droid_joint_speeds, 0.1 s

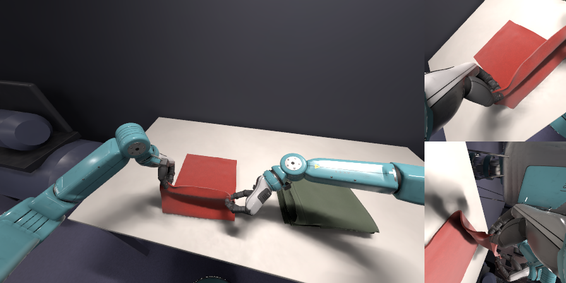R joints 79 51 -102 109 -44 43 28, 368 -65 918, 33 71 -62, -91 41 -1, 0, tips 11 40 124, 21 52 125, 4 56 126. L joints 49 36 -44 115 53 -102 42, 418 162 933, -41 2 -91, -88 24 41, 0, tips 16 -40 124, 21 -54 125, 4 -55 125. Torso joints 324. Base. Head 0 42. Camera 146 0 1387, 74 0 -67, 0 -100 0

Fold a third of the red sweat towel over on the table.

[-0.04, 0.23, -0.10, 0.49, -0.23, -0.43, -0.12, 1.00, 0.000, 0.000, 0.000, 0.000, 0.000, 0.000, 0.000, 0.000, 0.000, -0.02, 0.36, -0.09, 0.45, 0.27, 0.18, 0.28, 1.00, 0.000, 0.000, 0.000, 0.000, 0.000, 0.000, 0.000, 0.000, 0.000, 0.013, 0.000, 0.000, 0.00, 0.00, 0.00]
